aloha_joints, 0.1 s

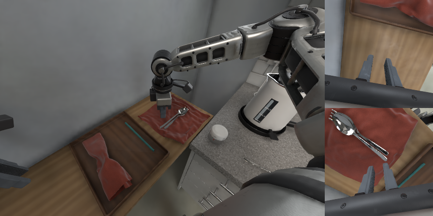R joints 104 39 -113 106 -84 73 -9, 428 -158 78, 0 0 -100, -96 29 0, 20. L joints 81 77 -80 132 -89 85 -12, 329 259 112, 5 -12 -99, -92 -40 0, 26. Torso joints 475. Base. Head -22 45. Camera 115 -30 441, 66 -27 -71, -37 -93 0
[1.414, 1.339, -1.399, 2.305, -1.562, 1.484, -0.201, 0.23, 1.807, 0.686, -1.979, 1.852, -1.465, 1.278, -0.163, 0.18, 0.475, 0.000, 0.000, 0.000, -0.384, 0.785]

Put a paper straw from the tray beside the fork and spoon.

[1.414, 1.339, -1.399, 2.305, -1.562, 1.483, -0.202, 0.23, 1.804, 0.645, -1.968, 1.858, -1.462, 1.270, 0.006, 0.21, 0.475, 0.000, 0.000, 0.000, -0.383, 0.785]
